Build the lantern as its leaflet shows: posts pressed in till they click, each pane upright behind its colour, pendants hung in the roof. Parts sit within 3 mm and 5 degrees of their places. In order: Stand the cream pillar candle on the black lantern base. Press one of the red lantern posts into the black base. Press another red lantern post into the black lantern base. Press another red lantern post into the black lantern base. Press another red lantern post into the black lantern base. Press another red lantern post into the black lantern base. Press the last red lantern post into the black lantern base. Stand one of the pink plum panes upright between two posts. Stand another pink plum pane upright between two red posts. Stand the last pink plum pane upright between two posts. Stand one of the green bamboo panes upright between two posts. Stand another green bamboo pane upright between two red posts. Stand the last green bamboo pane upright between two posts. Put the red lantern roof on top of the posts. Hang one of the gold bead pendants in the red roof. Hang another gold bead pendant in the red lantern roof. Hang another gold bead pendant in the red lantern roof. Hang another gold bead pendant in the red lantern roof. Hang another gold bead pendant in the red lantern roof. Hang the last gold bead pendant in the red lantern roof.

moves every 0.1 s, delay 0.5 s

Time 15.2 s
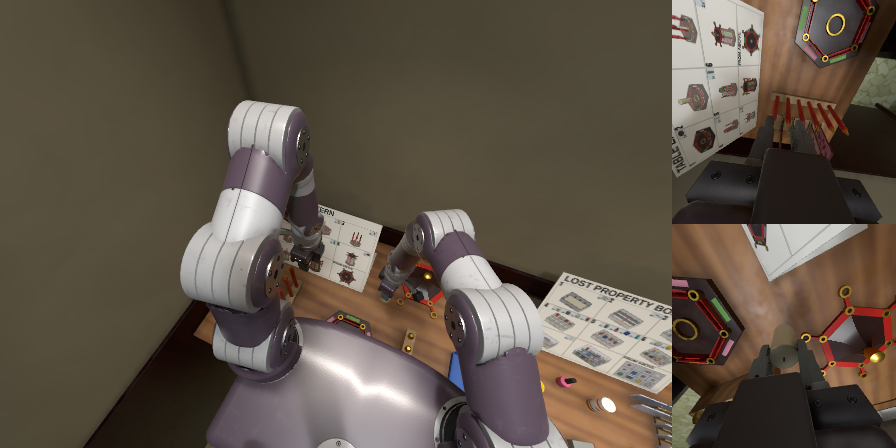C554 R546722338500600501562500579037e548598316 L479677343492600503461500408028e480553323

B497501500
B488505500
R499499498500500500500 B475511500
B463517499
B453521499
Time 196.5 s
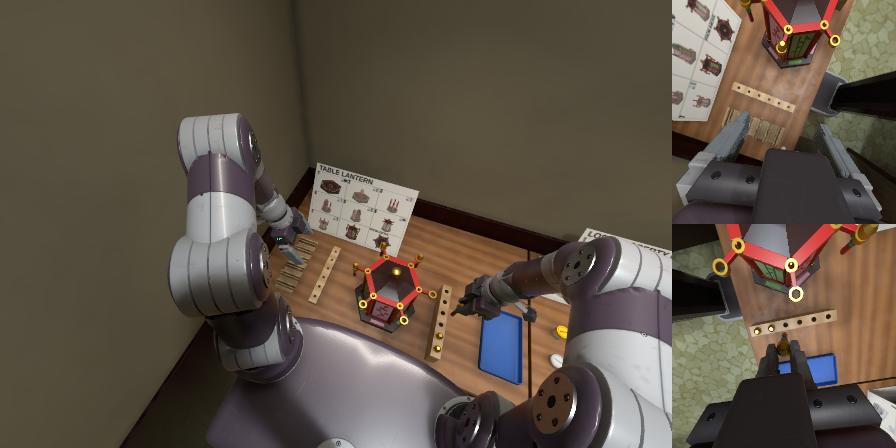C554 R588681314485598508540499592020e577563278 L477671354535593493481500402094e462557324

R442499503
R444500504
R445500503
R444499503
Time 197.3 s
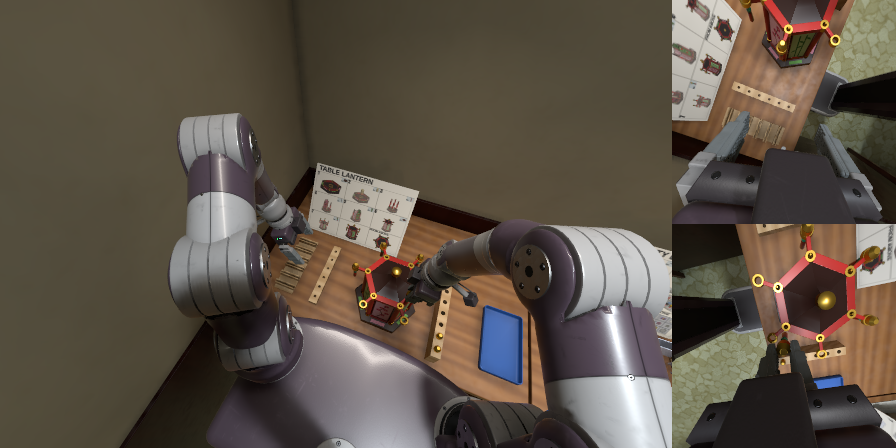C554 R546674318485599507540500592020e554557279 L477671354535593493481500402094e462557324

R493506500
hold
R500499498
hold
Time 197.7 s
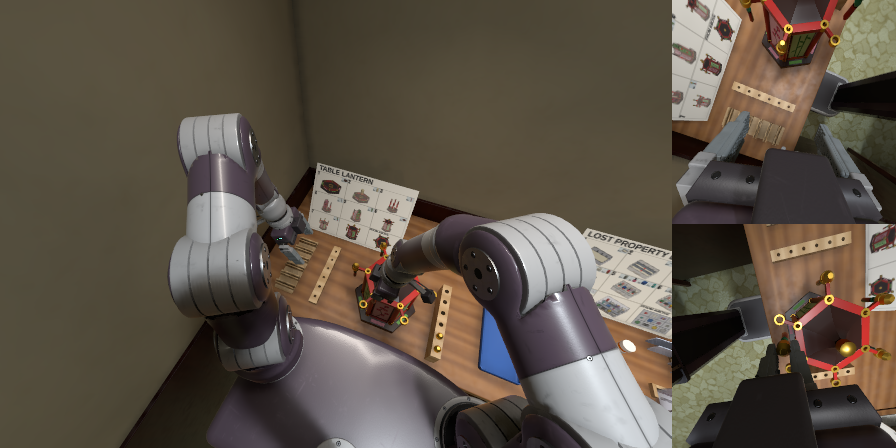C554 R525676320485599507539500592020e543559283 L478671354535593493481500402094e462557324

hold
hold
R502504499
R504508499
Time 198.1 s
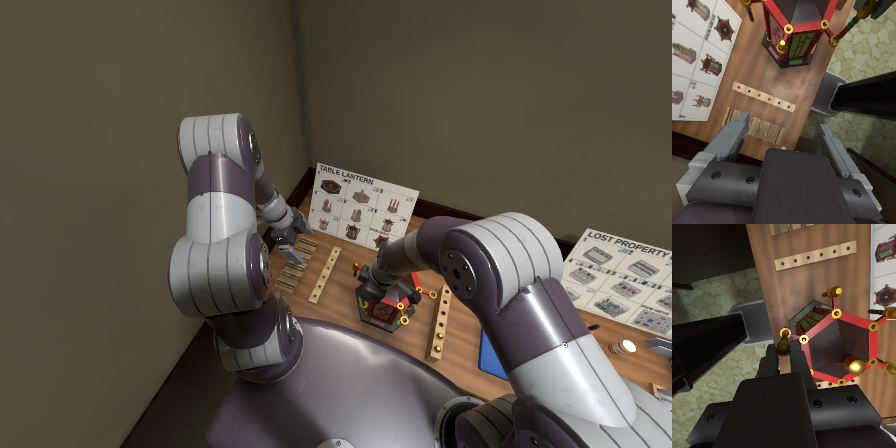C554 R522678320484598507539500592020e542561283 L478671354535593493481500402094e462557324

R504509499
R502508499
R501507499
R500507499
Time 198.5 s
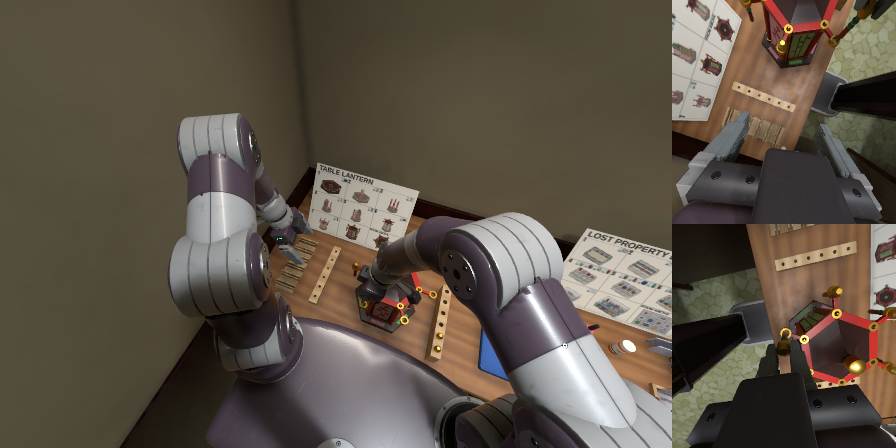C554 R522678320484598507539500592020e542561284 L478671354535593493481500402094e462557324

R501512499
R501517499
R500522499
R498524499501500500500
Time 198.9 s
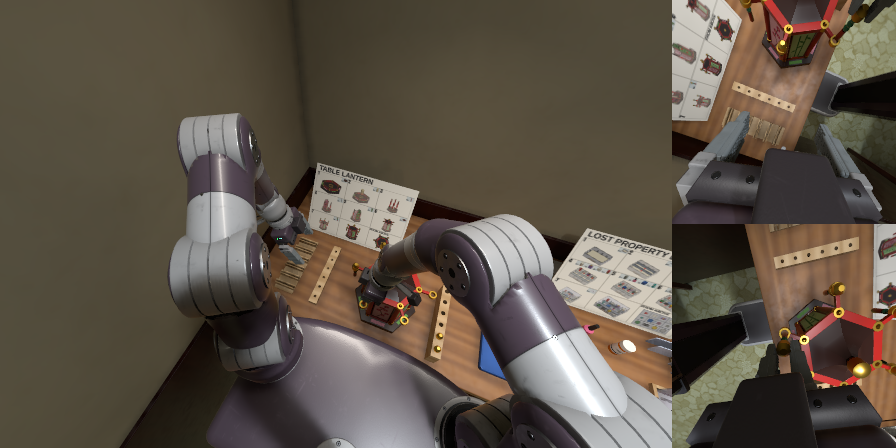C554 R522682321484598507539500592020e542564285 L477671354535593493481500402094e462557324

R499522498
R500518497
R501513498
R502509499
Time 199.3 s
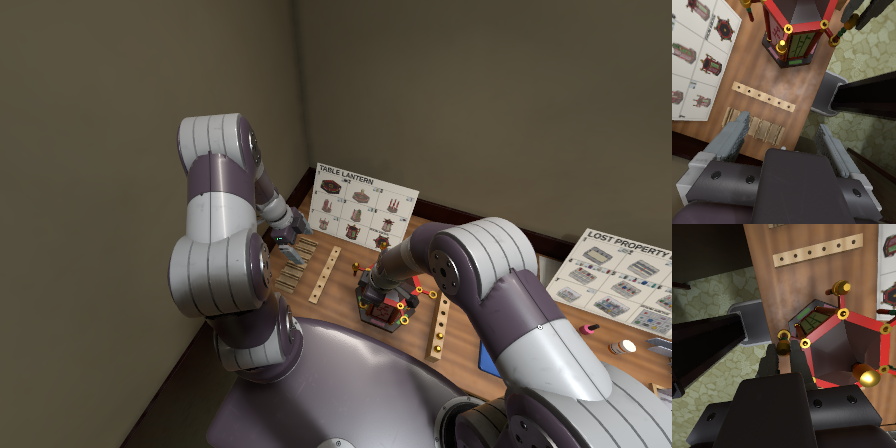C554 R523687321484598506539501592020e541568287 L478671354535593493481500402094e462557324

hold
hold
hold
R500500498500500500514
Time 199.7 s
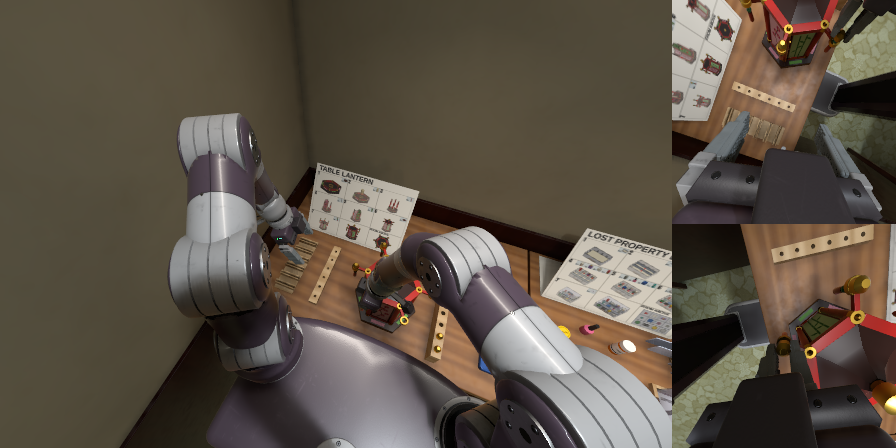C554 R522698320484598507539500592020e540578290 L478671354535593493481500402094e462557324

R500500498500500500512
hold
hold
R501499499
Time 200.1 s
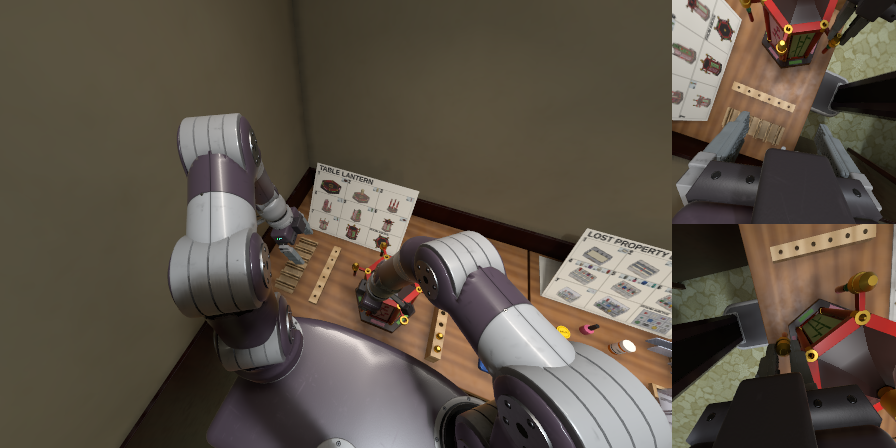C554 R522699321484598507539500592020e540579290 L478671354535593493481500402094e462557324

hold
hold
hold
R500490499
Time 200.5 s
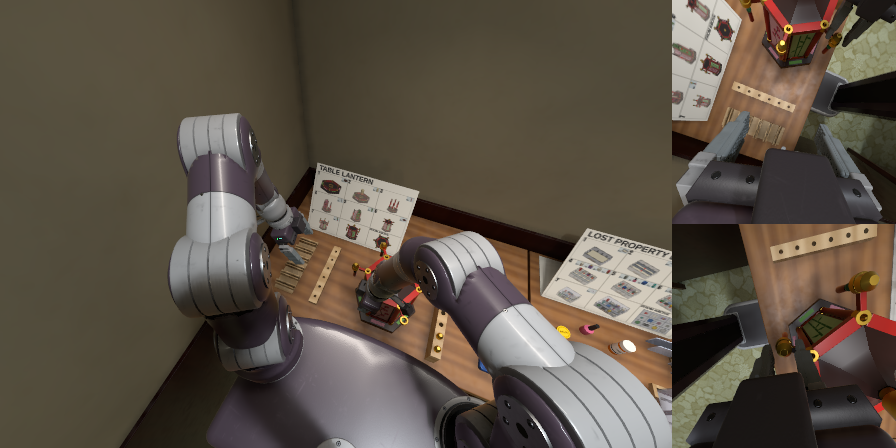C554 R522699321484598507539500592032e540579290 L478671354535593493481500402094e462557324

R503481499
R517478495
R533481491
R546488488
R554496486
R555501486
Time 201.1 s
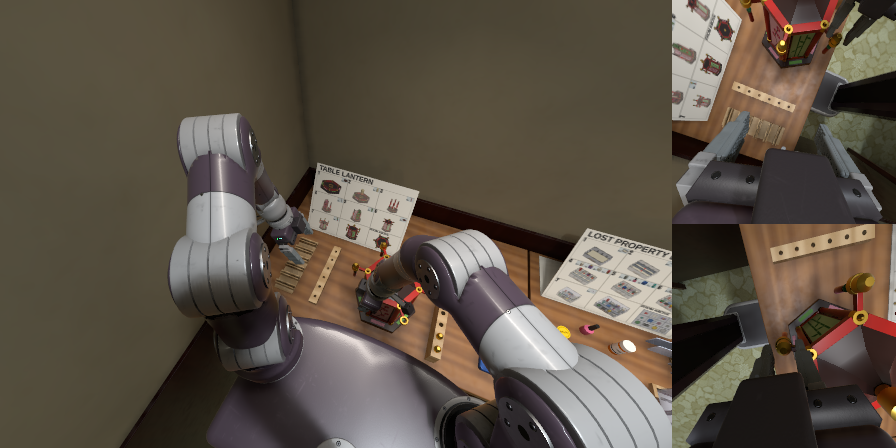C554 R522696321484598507539500592032e541575289 L478671354535593493481500402094e462557323

R553502487
R554501485
R554500483
R554500482
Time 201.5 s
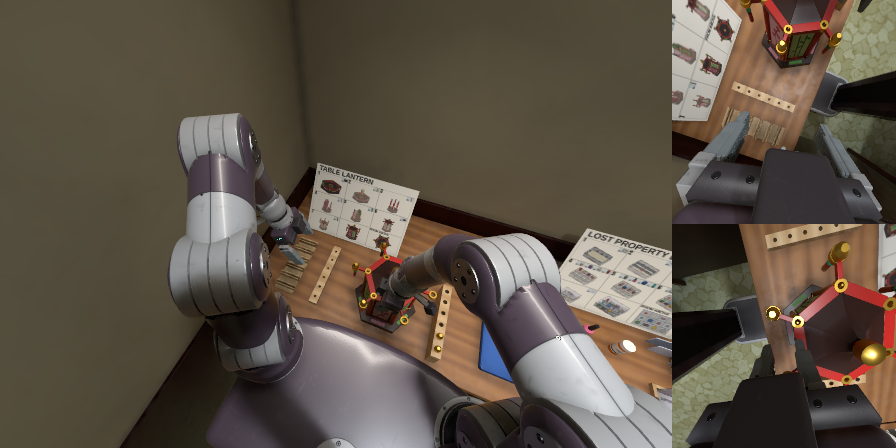C554 R537690318483598507539500592032e549571285 L478671354535593493481500402094e462557324

R553502483
R550510485e530507501
R545521487e532514509
R529535491
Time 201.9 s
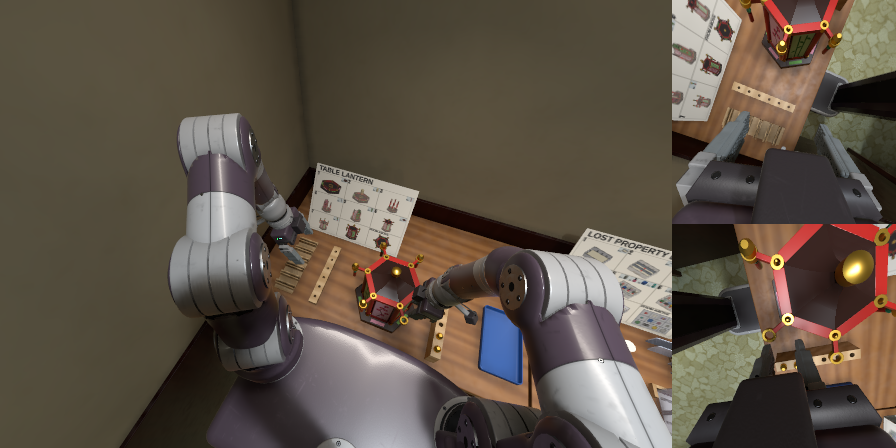C554 R562690311483598508539500592032e565571278 L477671354535593493481500402094e462557324

R513546495
R503549497500500498500e511541515 Le500500501
R500545497
R499534497
